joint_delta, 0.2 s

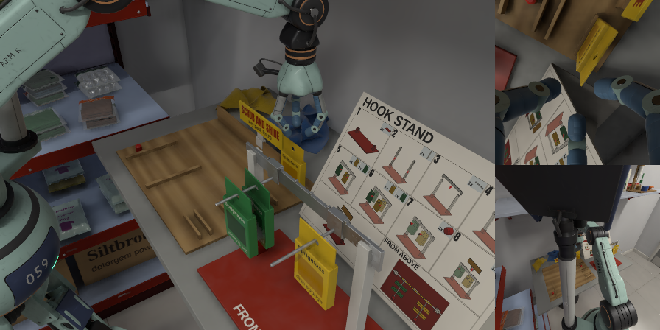R joints -33 43 63 -5 68 -11, 519 342 190, -1 -1 -100, 70 72 -1, 34, tips 0 -25 146, 22 13 146, -22 12 147. Torso joints 280. Base. Camera 641 -471 672, -23 78 -58, 97 25 -4

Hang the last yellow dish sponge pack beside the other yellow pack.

R501520496501478499501i500500500m500500500
